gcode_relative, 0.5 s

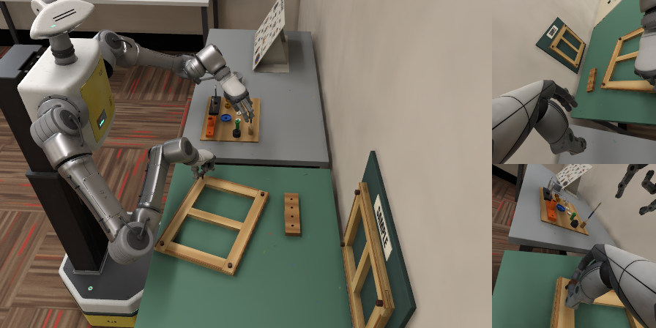R 455 -39 42, 0 0 -100, 62 79 0, 1, tips 18 38 122, 19 64 124, 7 48 70, -11 45 63. L 596 113 219, 30 7 -95, -62 78 -14, 63, tips 12 -11 134, 26 -91 136, 7 -90 135, -11 -43 71. Base. Camera 656 -1121 1137, -3 72 -69, 100 4 1

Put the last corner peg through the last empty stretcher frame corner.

T1 G91 G1 X-0.4 Y-1.4 Z-2.8 A0.2 B0.8 C0.0 S0.4
T2 G91 G1 X0.0 Y0.0 Z0.0 A0.0 B0.0 C0.0 S63.6
